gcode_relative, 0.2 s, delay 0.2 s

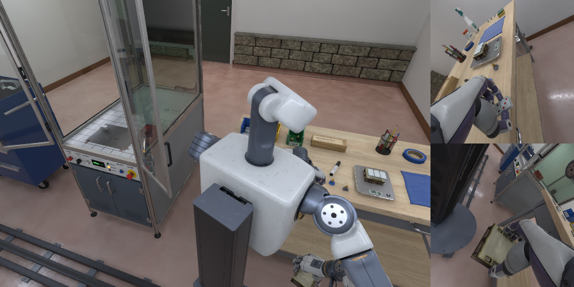R 172 -217 820, 14 1 -99, 0 100 1, 75, tips 15 2 126, 21 92 126, 4 92 126, -13 94 122, -27 93 107. L 533 -68 942, 0 0 -100, -74 67 0, 12, tips 18 -26 108, 18 -61 110, 6 -44 64, -10 -41 57, -21 -41 52. Base. Camera -440 -250 1860, 61 51 -60, 64 -77 0

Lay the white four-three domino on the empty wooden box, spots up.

T1 G91 G1 X0.0 Y0.0 Z0.0 A0.0 B0.0 C0.0 S59.9
T1 M100 (middle) -1.2 0.7 0.2
T1 M100 (ring) 0.2 -2.0 0.2
T2 G91 G1 X-43.7 Y5.0 Z-12.4 A-0.1 B0.3 C-1.5 S0.0
